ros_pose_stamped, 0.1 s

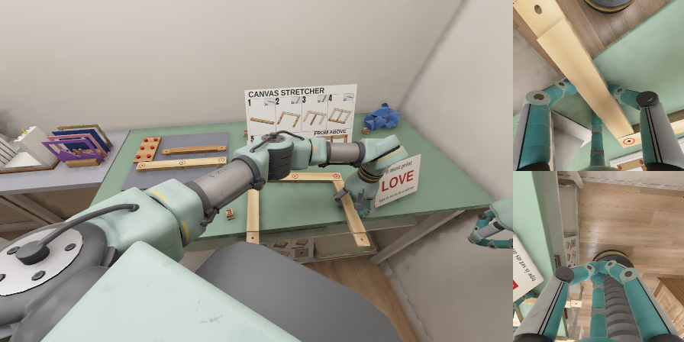R 510 -375 959, 0 0 -100, -99 -14 0, 0, tips 0 -6 146, 5 3 147, -5 3 147. L 543 -91 868, 0 0 -100, -49 87 0, 55, tips 0 25 148, 33 -23 147, -33 -23 147. Base. Head 27 48. Camera 97 33 1421, 59 30 -75, 45 -89 0
right_pose: {position: {x: 0.5102, y: -0.3747, z: 0.9594}, orientation: {x: 0.755, y: -0.656, z: 0.001, w: 0.002}}
right_gripper: {position: 0.0000}
right_thumb: {thumb_x: 0.0000, thumb_y: -0.0056, thumb_z: 0.1457}
right_index: {index_x: 0.0046, index_y: 0.0029, index_z: 0.1467}
right_middle: {middle_x: -0.0051, middle_y: 0.0028, middle_z: 0.1469}
left_pose: {position: {x: 0.5429, y: -0.0910, z: 0.8678}, orientation: {x: -0.251, y: 0.968, z: 0.000, w: 0.001}}
left_gripper: {position: 0.0548}
left_thumb: {thumb_x: 0.0000, thumb_y: 0.0252, thumb_z: 0.1482}
left_index: {index_x: 0.0332, index_y: -0.0230, index_z: 0.1466}
left_middle: {middle_x: -0.0333, middle_y: -0.0231, middle_z: 0.1465}
base: {forward: 0.0000, left: 0.0000, turn_left: 0.000}
head: {pan: 0.470, tilt: 0.840}

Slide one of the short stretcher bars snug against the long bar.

right_pose: {position: {x: 0.5105, y: -0.3749, z: 0.9592}, orientation: {x: 0.755, y: -0.656, z: 0.001, w: 0.002}}
right_gripper: {position: 0.0479}
right_thumb: {thumb_x: 0.0000, thumb_y: 0.0231, thumb_z: 0.1236}
right_index: {index_x: -0.0316, index_y: -0.0180, index_z: 0.1093}
right_middle: {middle_x: 0.0315, middle_y: -0.0180, middle_z: 0.1093}
left_pose: {position: {x: 0.5398, y: -0.0855, z: 0.8663}, orientation: {x: -0.231, y: 0.973, z: 0.001, w: 0.001}}
left_gripper: {position: 0.0398}
left_thumb: {thumb_x: 0.0000, thumb_y: 0.0076, thumb_z: 0.1409}
left_index: {index_x: 0.0276, index_y: -0.0103, index_z: 0.1447}
left_middle: {middle_x: -0.0277, middle_y: -0.0104, middle_z: 0.1446}
base: {forward: -0.0001, left: 0.0001, turn_left: 0.000}
